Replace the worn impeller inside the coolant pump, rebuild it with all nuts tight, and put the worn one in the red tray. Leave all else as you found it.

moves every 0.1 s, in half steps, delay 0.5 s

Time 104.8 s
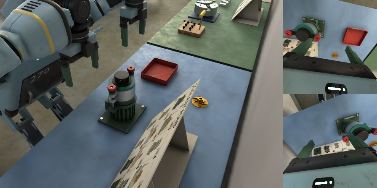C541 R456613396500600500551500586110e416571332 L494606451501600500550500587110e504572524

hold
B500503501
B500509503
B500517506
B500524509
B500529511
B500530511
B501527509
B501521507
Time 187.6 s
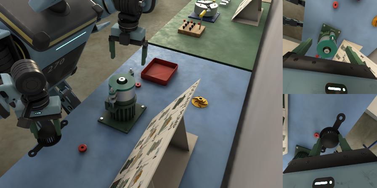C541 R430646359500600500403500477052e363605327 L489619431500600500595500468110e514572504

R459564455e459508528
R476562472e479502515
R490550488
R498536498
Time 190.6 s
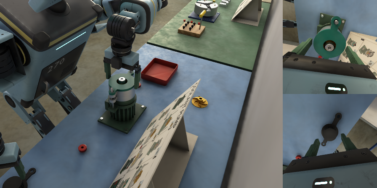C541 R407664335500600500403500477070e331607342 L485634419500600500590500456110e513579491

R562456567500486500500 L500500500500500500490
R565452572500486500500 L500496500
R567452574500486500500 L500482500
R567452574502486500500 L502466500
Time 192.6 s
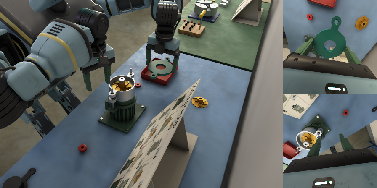C541 R471624403500600500424499436060e429587342 L526635445500600500590500456099e521587521

R510500512 L573554547
L573554547e501528516
L573556547e500524514
L571556546e501526508
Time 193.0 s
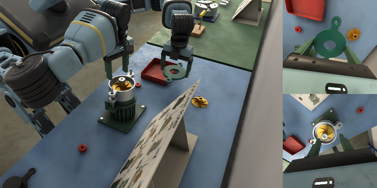C541 R483624417499600500429500429060e442585354 L542647455500600500590500456099e522594529

L557564538e502530502
R500500500 L538566525e503532496
L516558511e500524498
L506542503
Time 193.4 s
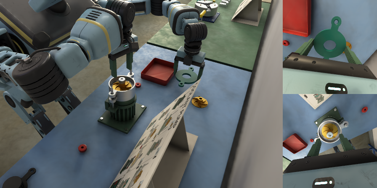C541 R485624418500600500430500429060e444585356 L556657463500600500590500456099e522599532

L500526500
L498518500
hold
hold
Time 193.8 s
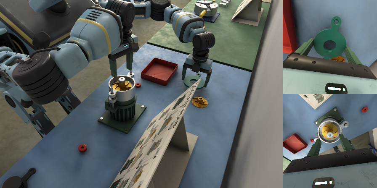C541 R485624418500600500430500429060e444585355 L567671471500600500590500456099e523606532

hold
R500500500500498500479 L498506500500500500511
hold
hold
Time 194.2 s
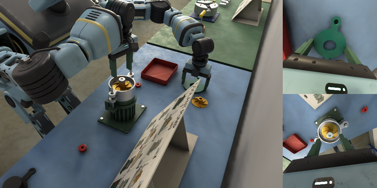C541 R485624418500600500430500429060e444585356 L568676471500600501590500456099e523609532

hold
R502508500 L500498500
R502518502498498500500 L500484500
R500532502498496500500 L500466498
R498540502 L500452500
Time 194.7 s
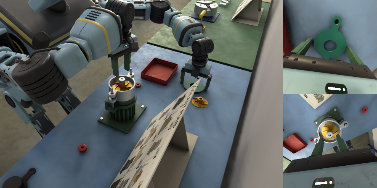C541 R484624418500600500430500428039e444585356 L567676471500600501590500456110e523609532

R500538500 L500452500
R500526500 L500466500
R500514500 L500482500
R500506500 L500492500
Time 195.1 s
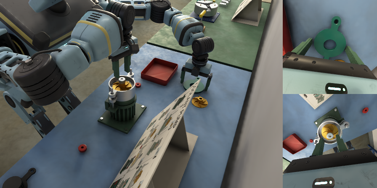C541 R485627418500600500431500428039e444586356 L567674470500600500590500456110e523608532

hold
hold
R500500500500500500461
hold
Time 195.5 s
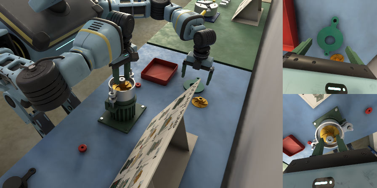C541 R484634418500600499432500427039e445590355 L567666471500600501590500456110e522605533

hold
hold
R500500500500492500500
R500498500500454500500
R500498500500412500500
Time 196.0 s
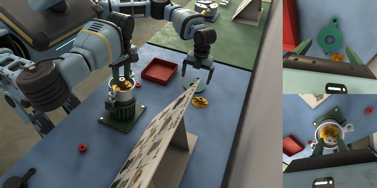C541 R484634418500600499432500427029e445590355 L567665471500600501590500456110e522604533

R500498500500392500500
R500498500500388500500
R500498500500388500500
R500498500500388500500
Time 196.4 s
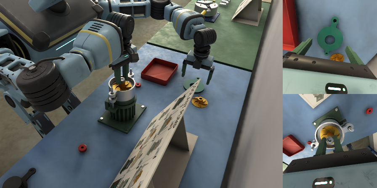C541 R484634418500600499436500423024e445591354 L567665471500600501590500456110e522604533

R500498500500388500500e505510505
R500498500498388500500e500490502
R500498500498388500500e498480500
R500498500498388500500
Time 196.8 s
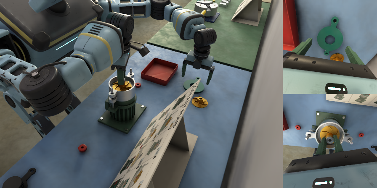C541 R484634418500600500499500400024e446594354 L567665470500600501590500456110e522604533

R500498500498388500500
R500498500498388500500e504508503
R500498500498388500500e498486500
R500498500498388500500
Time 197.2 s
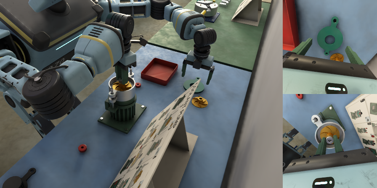C541 R485634418500600500573500432024e446596355 L567665470500600501590500456110e522604533

R500498500498388500500e502500502
R500498500500388500500
R500498500500388500500e498490500
R500498500500388500500e498484500
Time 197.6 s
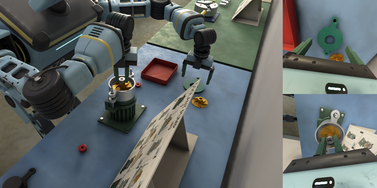C541 R485634418500600500598500519024e446596355 L567665470500600501590500456110e522604533

R500498500498388502500
R500498500498388500500
R500498500498388500500
R500498500498396500500
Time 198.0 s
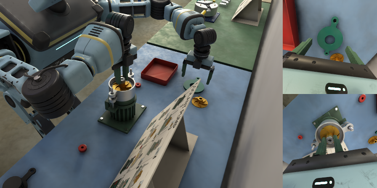C541 R485634418500600500552500585024e446596355 L567665471500600501590500456110e522604533

R500498500498434500500
R500498500498474500500
hold
hold
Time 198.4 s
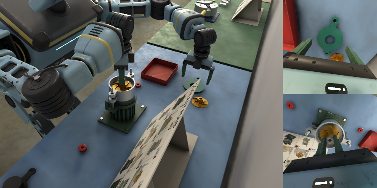C541 R485634418500600500482500598024e446597355 L567665470500600501590500456110e522604533

hold
hold
hold
hold
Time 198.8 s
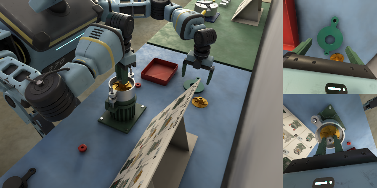C541 R485634419500600500437500578024e447599355 L567665470500600501590500456110e522604533

hold
R500496500500500500510
R500496500500500500508
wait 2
R500502500498526500500e494468499
R500502500500570500500e487454496
R498500500500602500500
R498500500500610500500
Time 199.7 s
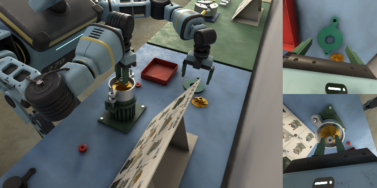C541 R485633419500600500437500577032e447599355 L567665471500600501590500456110e522604533

R500500502502612500500e494482499
R502500500502612498500
R500500500500612500500
R500498500500612500500e494478501
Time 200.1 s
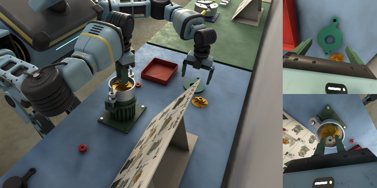C541 R485633418500600500466500594032e445592355 L567665471500600501590500456110e522604533

R500500500500612500500
R500500500500614498500
R500500500500614498500e492476501
R500500500502612498500
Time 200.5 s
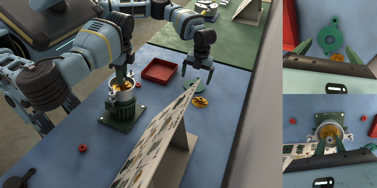C541 R485634419500600500546500589032e444589355 L567665471500600501590500456110e522604533

R500500500502610500500
R500500500500608500500
R500498500500608500500
R500500500500610500500
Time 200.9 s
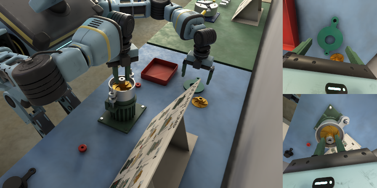C541 R484634419500600499597500524032e443584355 L567665471500600501590500456110e522604533

R500500500500612498500
R500500500500612498500
R500500500500612500500
R500500500502612500500e490470509
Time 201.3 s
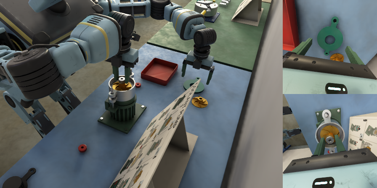C541 R485634419500600500584500446032e441580356 L567665471500600501590500456110e522604533

R500500500500612498500
R500500500500612498500
R500500500500612500500
R500500500500612500500e488466514
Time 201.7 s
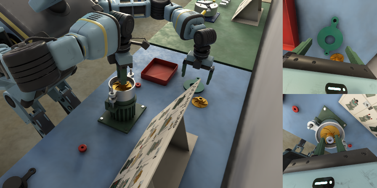C541 R484634419500600500517500401032e440576357 L567665471500600501590500456110e522604533

R500500500500612500500
R500498500500612498500
R500498500500592498500
R500500500500548500500
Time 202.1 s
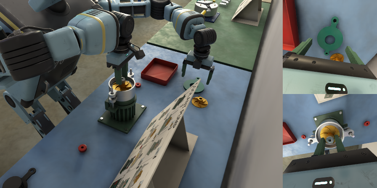C541 R484634419500600500439500421032e438569359 L567665471500600501590500456110e522604533

hold
hold
hold
hold
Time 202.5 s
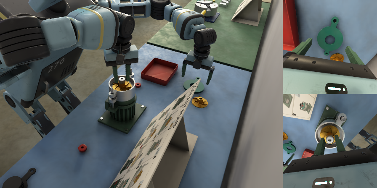C541 R484634419500600499402500482032e436564361 L567665471500600501590500456110e522604533

hold
hold
R500502500
hold
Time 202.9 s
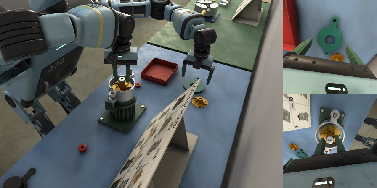C541 R484634419500600499400500503032e436562362 L567665471500600501590500456110e522604533

hold
hold
R500500500500500500468
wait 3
R500500500502480500500
R500500500502436500500
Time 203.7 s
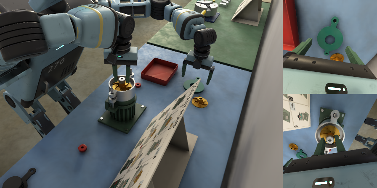C541 R484634419500600499400500503032e436562362 L567665471500600501590500456110e522604533

R500500500502402500500e507526483
R500500500500390500500
R500500500500388500500
R500500500500388500500
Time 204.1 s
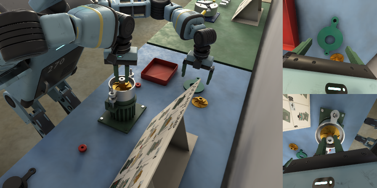C541 R484634419500600499400500503025e436562362 L567665471500600501590500456110e522604533

R500498500500388500500
R500498500500388500500e508526491
R500498500500388500500
R500498500500388500500
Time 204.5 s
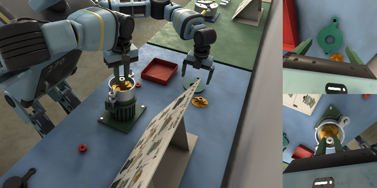C541 R484634419500600500423500436025e438569358 L567665471500600501590500456110e522604533

R500498500500388500500e509524495
R500498500500388500500
R500498502500388500500
R500498502500388498500e507520497
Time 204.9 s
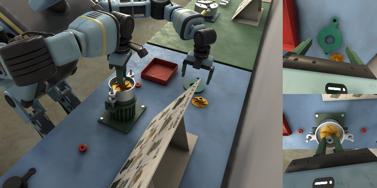C541 R484634419500600501496501400025e440576356 L567665470500600501590500456110e522604533

R500498502500388498500
R500498502500388498500 L500500500
R500498502498388498500
R500498502498386498500e506520499
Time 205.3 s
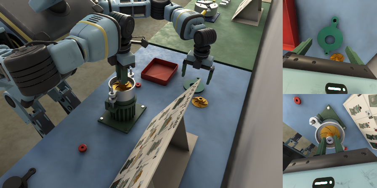C541 R484634418500600501563501423025e441580355 L567665470500600501590500456110e522604533

R500498502500388500500
R500498502500388500500e504516499
R498498502500388500500
R498498502500388500500
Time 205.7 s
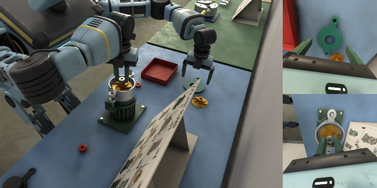C541 R484634418500600501600500494025e443585354 L567665470500600501590500456110e522604533

R498498502500386500500
R498498502500386500500e506514503
R498498502500388500500
R498498502500388500500
